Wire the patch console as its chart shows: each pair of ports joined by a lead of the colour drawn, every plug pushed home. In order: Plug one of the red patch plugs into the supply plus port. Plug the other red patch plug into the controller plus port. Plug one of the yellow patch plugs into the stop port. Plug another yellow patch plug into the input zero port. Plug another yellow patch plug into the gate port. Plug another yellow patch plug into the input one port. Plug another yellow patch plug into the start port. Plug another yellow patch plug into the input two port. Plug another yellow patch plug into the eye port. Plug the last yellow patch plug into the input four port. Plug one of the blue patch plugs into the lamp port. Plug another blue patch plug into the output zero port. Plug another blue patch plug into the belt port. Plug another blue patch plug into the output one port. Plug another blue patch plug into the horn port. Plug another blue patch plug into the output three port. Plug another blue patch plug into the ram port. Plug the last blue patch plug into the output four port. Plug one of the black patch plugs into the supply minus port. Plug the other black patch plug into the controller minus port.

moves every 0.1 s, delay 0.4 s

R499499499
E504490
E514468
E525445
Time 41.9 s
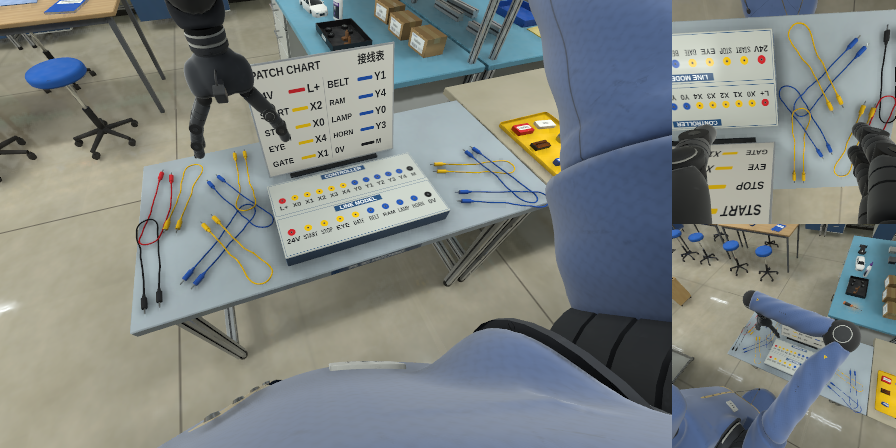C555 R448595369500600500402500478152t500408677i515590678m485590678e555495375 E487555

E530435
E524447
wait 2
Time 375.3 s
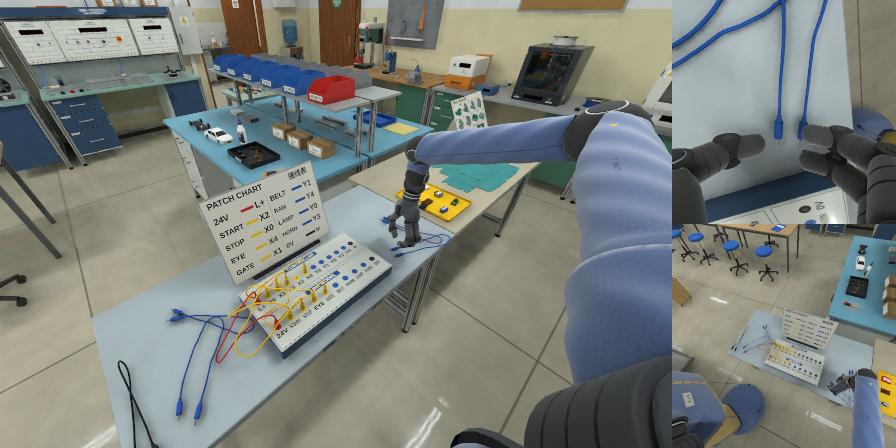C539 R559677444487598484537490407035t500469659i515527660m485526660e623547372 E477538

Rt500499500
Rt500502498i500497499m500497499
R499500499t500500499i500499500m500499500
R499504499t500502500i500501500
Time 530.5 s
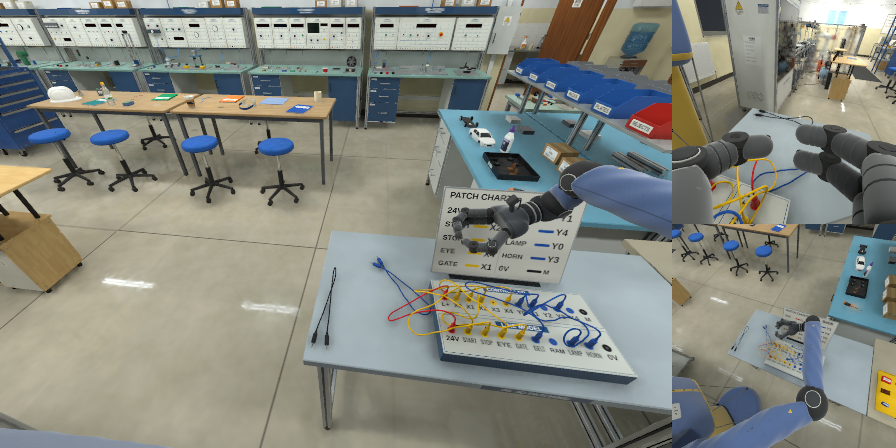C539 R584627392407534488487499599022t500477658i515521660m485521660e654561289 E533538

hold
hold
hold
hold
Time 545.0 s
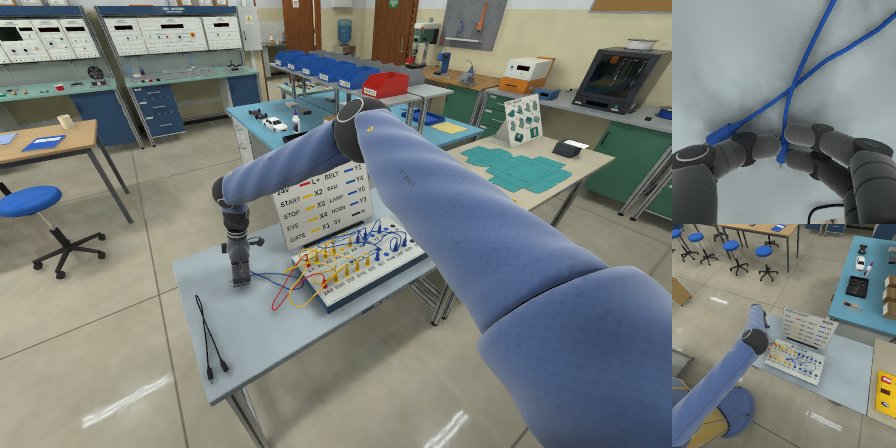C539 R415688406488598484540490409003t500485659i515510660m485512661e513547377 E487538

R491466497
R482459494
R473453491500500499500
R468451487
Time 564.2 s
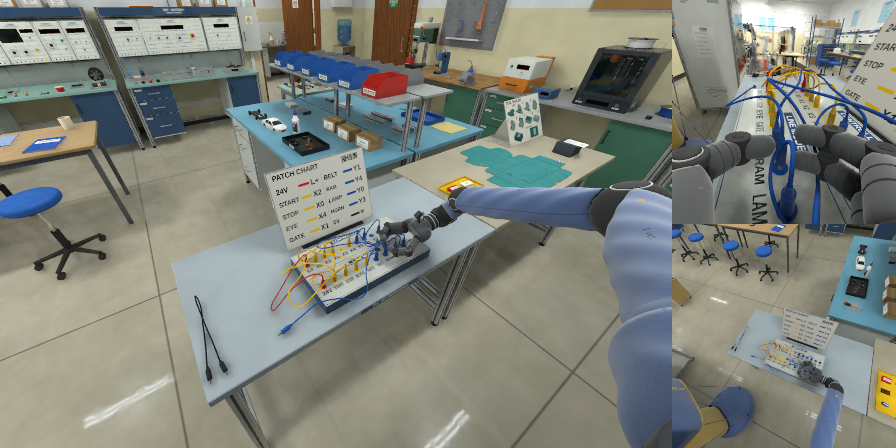C539 R542668427412527462461501592018t500479659i515520660m485519660e639577353 E487538

Rt500499500i500495500m500495500
Ri500495500m500500499
Ri500495500m500500499
Ri500495500
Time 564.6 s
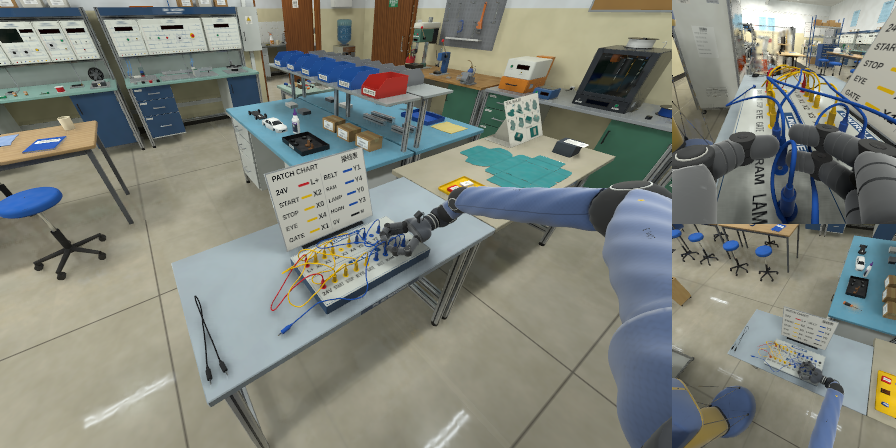C539 R542668427412527462461501592007t500484659i515513660m485512660e639577353 E487538

Ri500495500
Rt500505498i500498499m500497499
Ri500499498
Rt500506498i500499498m500496499
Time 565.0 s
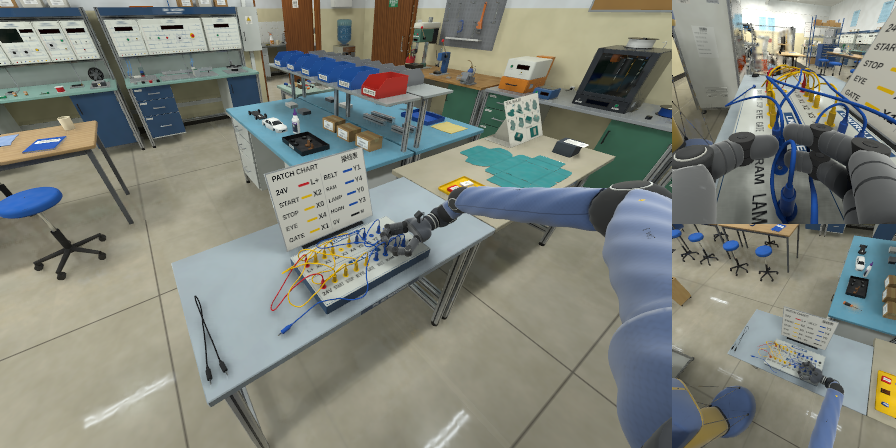C539 R542668427412527462461501592004t500483659i515508660m485511660e639577353 E487538

Rt500506497i500498498
Ri500497498m500495498
Rt500507497i500496498
Rt500507496m500494497
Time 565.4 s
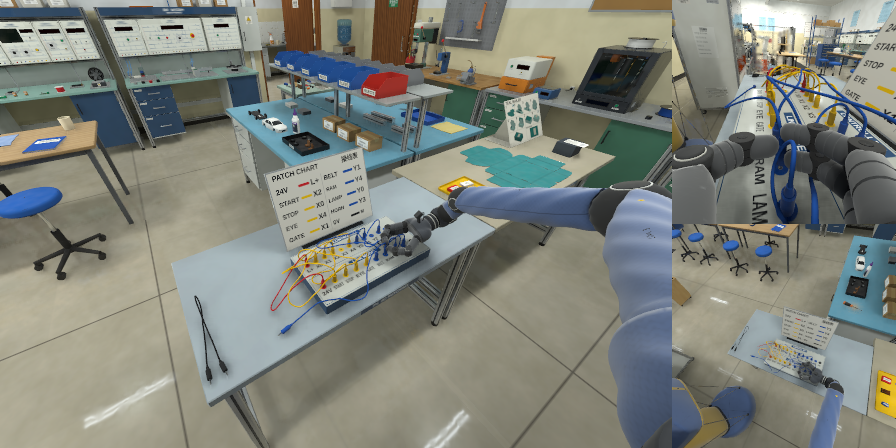C539 R542668427412527462461501592003t500483659i515506660m485511660e639577353 E487538

Ri500495497
Rt500508496m500493497
Ri500495497
Rt500509495i500494497m500492496
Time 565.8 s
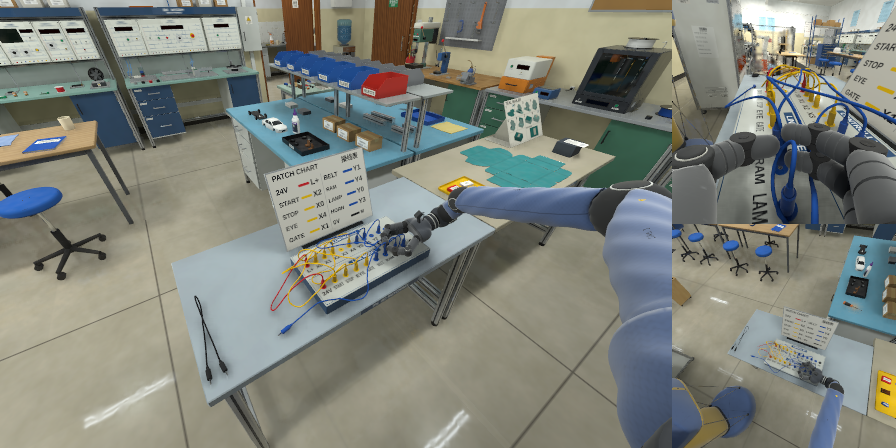C539 R542668427412528462461501592003t500484659i515506660m485511661e639577353 E487538

R499499498
R499501498t500510494i500494496m500491496
R499503499
R498505499t500511494i500493496
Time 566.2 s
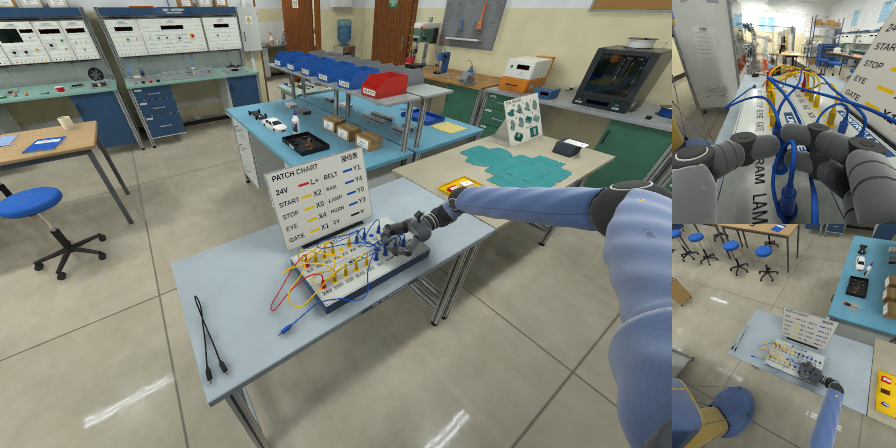C539 R542668427412528462461501592002t500484660i515506660m485512661e639577353 E487538

R499506499
R499507498t500512493i500493496m500490495
R499508498
R499510499t500513492i500492495m500489494
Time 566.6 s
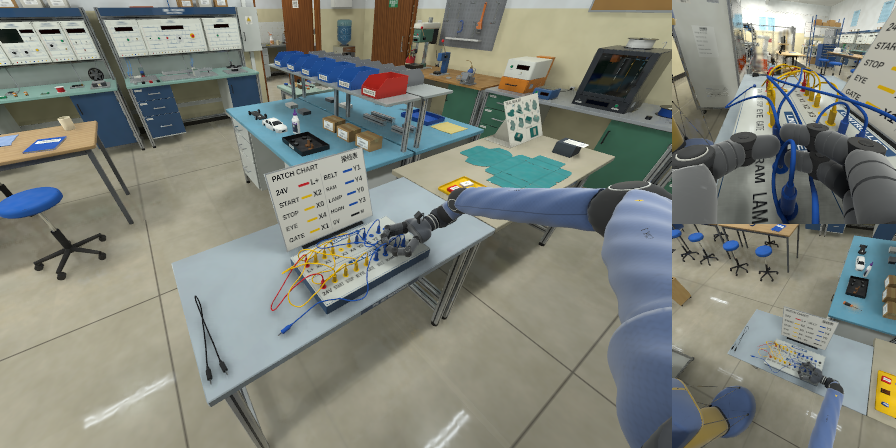C539 R542669427412527462461501592001t500484659i515505660m485511661e638578353 E487538

R499499499
hold
Rt500515491i500491495m500488493
hold
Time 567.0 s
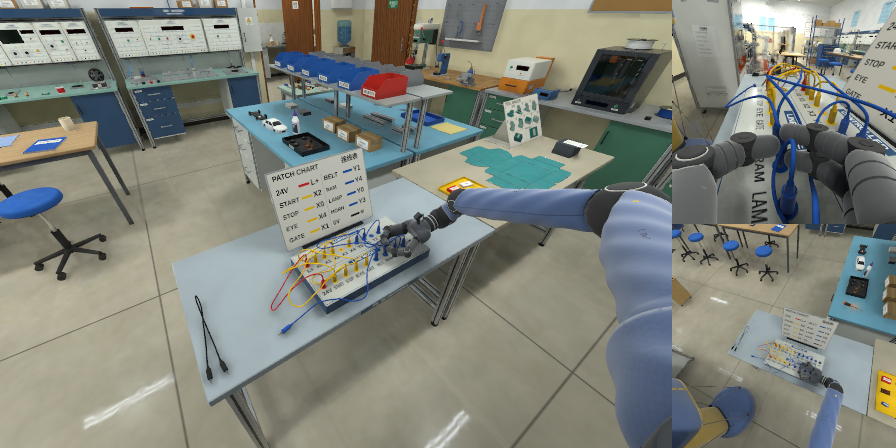C539 R542670427412527462461500592001t500484659i515505659m485511661e638579354 E487538

hold
Rt500516490i500490494m500487492
R499498498
hold
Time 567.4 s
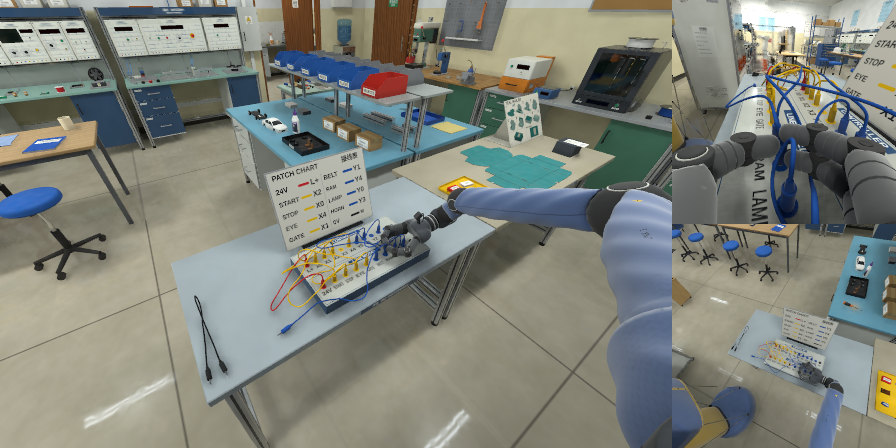C539 R542669427412527462461501592001t500484660i515504659m485511661e638578353 E487538

hold
hold
R499498499
hold
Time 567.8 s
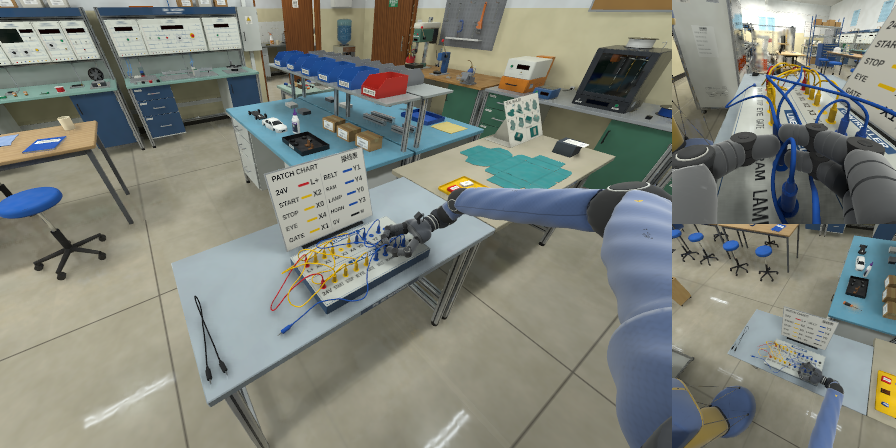C539 R543669426412528462461501592001t500484660i515504659m485511661e638578353 E487538

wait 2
Rm500486492
Rt500512492i500496496m500491494
R499498498t500502497i500508499m500501497
Rt500494499i500515501m500509499
Rt500492500i500517502m500510500
Rt500491501i500513502m500509501
Rt500496500i500506500
Rt500499500i500501500m500501500
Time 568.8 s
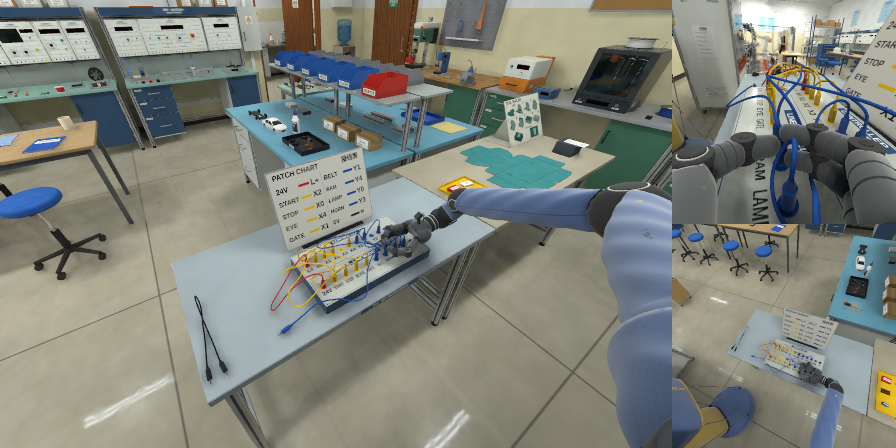C539 R543669426412527462461501592002t500485659i515506658m485512661e638578353 E487538

hold
R499498499
R498497498501499499500
R498496498502499497500
